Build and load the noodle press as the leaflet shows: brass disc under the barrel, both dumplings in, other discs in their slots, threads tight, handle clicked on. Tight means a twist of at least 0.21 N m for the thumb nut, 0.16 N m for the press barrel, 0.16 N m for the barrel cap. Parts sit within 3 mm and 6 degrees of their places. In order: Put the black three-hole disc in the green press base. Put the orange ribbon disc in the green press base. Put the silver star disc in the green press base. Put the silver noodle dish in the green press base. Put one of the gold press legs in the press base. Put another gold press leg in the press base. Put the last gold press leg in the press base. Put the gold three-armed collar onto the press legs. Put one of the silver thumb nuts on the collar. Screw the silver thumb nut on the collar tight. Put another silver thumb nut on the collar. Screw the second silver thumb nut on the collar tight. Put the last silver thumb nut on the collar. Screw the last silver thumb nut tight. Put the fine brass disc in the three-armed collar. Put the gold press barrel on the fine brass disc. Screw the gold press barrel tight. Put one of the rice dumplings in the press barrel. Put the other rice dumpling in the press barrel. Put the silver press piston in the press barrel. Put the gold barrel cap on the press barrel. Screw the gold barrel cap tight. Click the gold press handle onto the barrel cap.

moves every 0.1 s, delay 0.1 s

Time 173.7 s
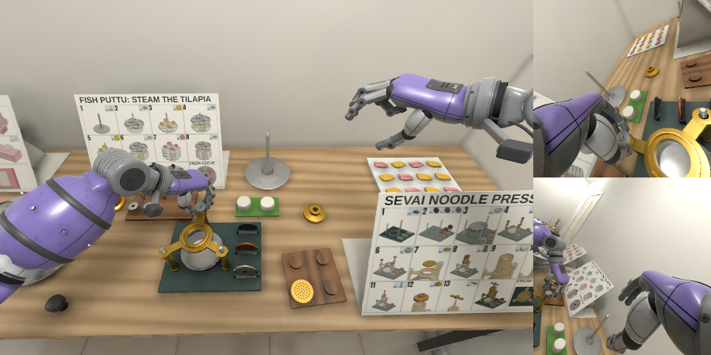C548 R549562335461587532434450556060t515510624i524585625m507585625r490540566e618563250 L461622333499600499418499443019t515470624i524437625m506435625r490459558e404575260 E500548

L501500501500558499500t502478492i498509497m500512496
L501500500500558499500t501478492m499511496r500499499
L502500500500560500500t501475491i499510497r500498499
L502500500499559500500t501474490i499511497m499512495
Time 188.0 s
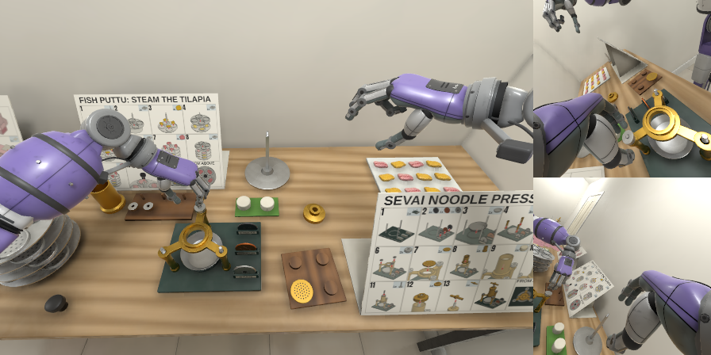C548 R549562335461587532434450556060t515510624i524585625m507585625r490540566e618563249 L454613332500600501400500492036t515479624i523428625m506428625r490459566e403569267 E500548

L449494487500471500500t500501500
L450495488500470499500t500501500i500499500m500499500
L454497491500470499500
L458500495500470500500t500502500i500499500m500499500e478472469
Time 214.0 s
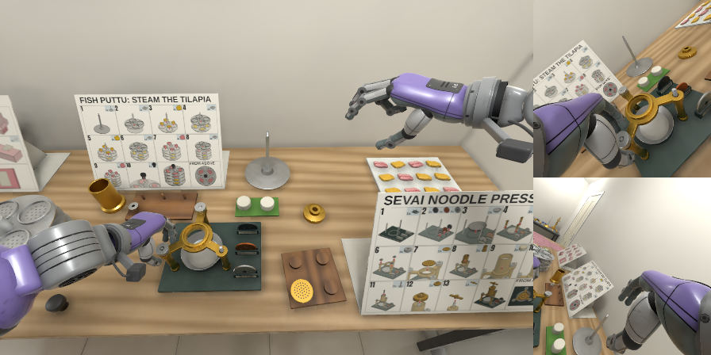C548 R549562335461587532434450556060t515510624i524585625m507585625r490540566e618563250 L446622305501600499493500400037t515480624i524427626m506427625r490460566e385561233 E500548

L500500500500440501500
L500500499500443501500t500498500i500502500m500501500
L501500499499462501500t500493500i500506500m500507500
L502500500499484501500t500489500m500511500
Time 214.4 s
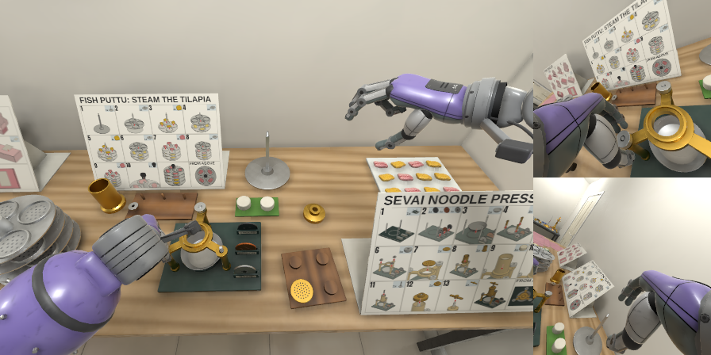C548 R549563335461587532434450556060t515510624i524585625m507585625r490540566e618563250 L445622305501600501568500427035t515479624i524429626m506428625r490460566e405587235 E500548

Lt500495500i500506500m500504500
L500501499499502501500t500496500i500506500m500499500e496498503
L500501499499520501500t501490497i499505498m500505498r500500499e476483495
L500501500500542501500t502476492i498511496m499513495r500500497
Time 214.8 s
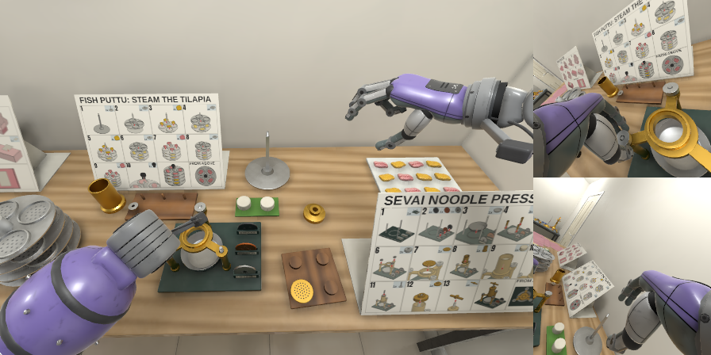C548 R549562335461587532434450556060t515510624i524585625m507585625r490540566e618563249 L446622305500600500571500429023t515472625i524435626m506433625r490460566e410590237 E500548

L500500500500556500500t504467486i498516494m499517493
L500500500500558499500t504465484i498517494m499516493r500500497
L500500500499560499500t503466484r500500497
L500500500499559499500t502467485i497515494
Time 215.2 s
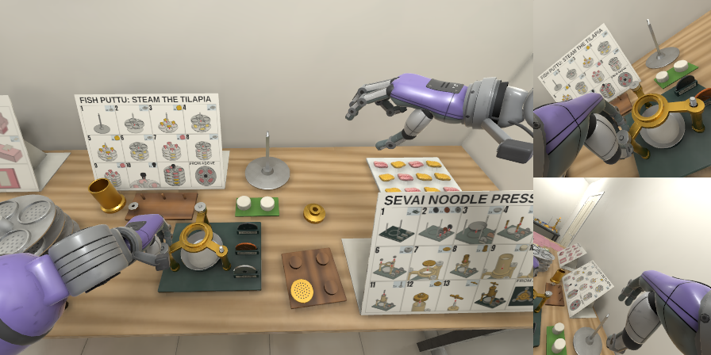C548 R549562335461587532434450556060t515510624i524585625m507585625r490540566e618563250 L446623305499600500501500400018t517469624i524437625m505436625r490459562e391571232 E500548

L500499500500551499500t501469487r500500497e480448513
L500499501500543498500t501471488i498513495m501514494e489462516
L500500501500538498500t500473489i498512496m501513495r500499497
L500500501500537499500t500475490i498511496m501512495e500491514
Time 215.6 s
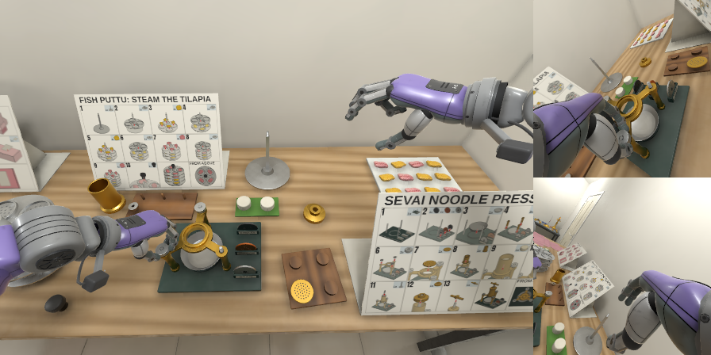C548 R549562335461587532434450556060t515510624i524585625m507585625r490540566e618563250 L445622305499600499437499422019t516470624i524437625m505436624r490459559e381550236 E500548

L500500501500537500500t500476491i498510497m500511496r500499498
L501500502500537500500r500499499
L501500501500542499500t499476491r500499499
L501500501499550499500r500499499
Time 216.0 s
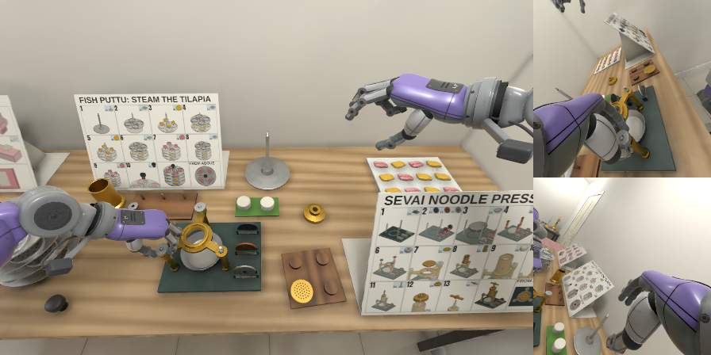C548 R549562335461587532434450556060t515510624i524585625m507585625r490540566e618563250 L445622305499600500404499473019t516470624i524436625m505435625r490458556e383550244 E500548

L502500501499557499500
L502500501499559500500
L502500501499560500500t499475490i498511496
L503500501499559500500e529510544
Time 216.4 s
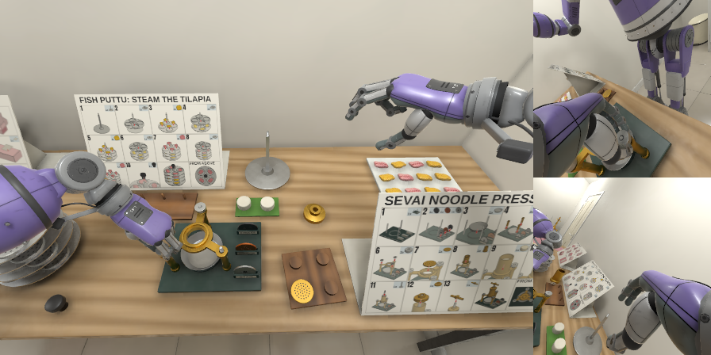C548 R549562335462587532434450556060t515510624i524585625m507585625r490540566e619563250 L445622305499600500410499543019t516470624i524436625m505435625r490457556e389558254 E500548

L503500500499558500500
L503500500500559500500t499472489i498512496m500512495e528501536
L503499500499547501500t499471488
L503499500499525501500m500513495
